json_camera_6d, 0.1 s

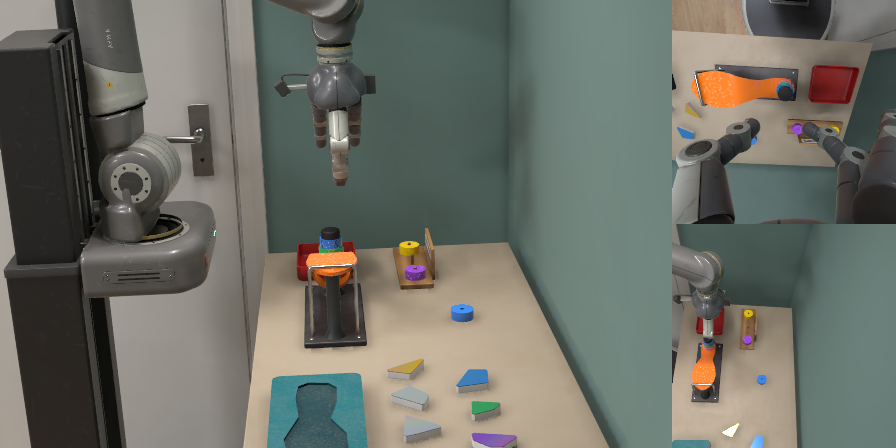R 6 -101 1902, 4 95 32, -2 -32 95, 57, tips 0 -45 176, 30 123 159, 0 35 177, -30 123 159. Camera 755, -4 -95 -32
{"arm": {"position": [0.006, -0.101, 1.902], "rotation": [-0.999, 0.047, -0.008, -0.023, -0.318, 0.948], "gripper": 0.057, "thumb": [0.000, -0.045, 0.176], "index": [0.030, 0.123, 0.159], "middle": [0.000, 0.035, 0.177], "ring": [-0.030, 0.123, 0.159]}}

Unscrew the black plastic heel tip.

{"arm": {"position": [-0.005, -0.077, 1.911], "rotation": [-0.999, 0.048, -0.007, -0.022, -0.318, 0.948], "gripper": 0.030, "thumb": [0.000, -0.029, 0.174], "index": [0.030, 0.119, 0.162], "middle": [0.000, 0.015, 0.172], "ring": [-0.030, 0.119, 0.162]}}
